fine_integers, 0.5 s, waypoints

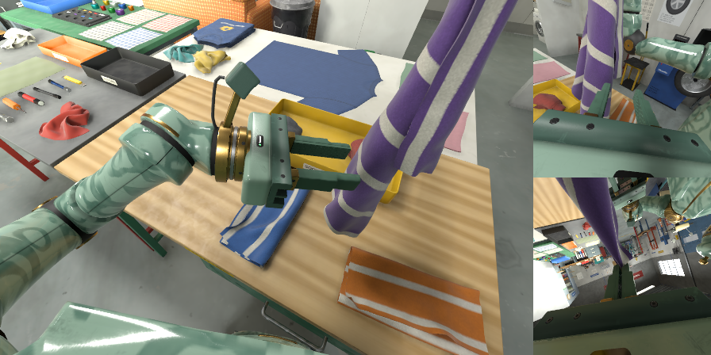R 396 -130 1425, -9 92 -38, -99 -3 14, 2. L 326 -48 1192, 17 -97 -16, -99 -17 1, 40. Base. Head 10 52. Camera 127 13 1406, 61 11 -79, 17 -99 0
39645,-12984,142504,-14776,15683,11440,236,32597,-4761,119229,14631,-12228,12386,4012,0,0,0,1734,9072

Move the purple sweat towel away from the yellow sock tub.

39650,-12999,142503,-14773,15675,11438,459,31596,-7344,116261,13150,-12067,12364,4012,3,17,1,1730,9072
